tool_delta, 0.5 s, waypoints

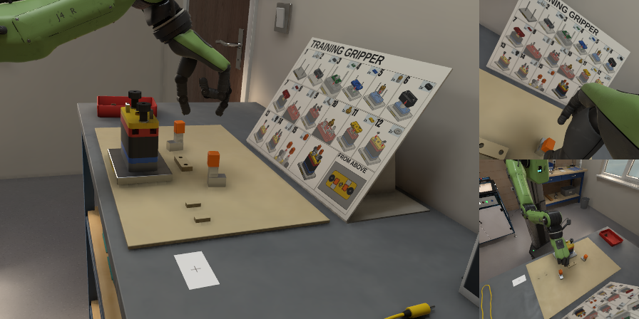R -47 190 738, -1 100 1, 98 1 22, 28, tips 15 17 124, 15 77 125, 6 43 74, -10 40 66. Base. Camera 340, 3 36 93, 100 -9 0

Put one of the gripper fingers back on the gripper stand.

R478521547499500505501t500500500m500500500r500500500 B500500500
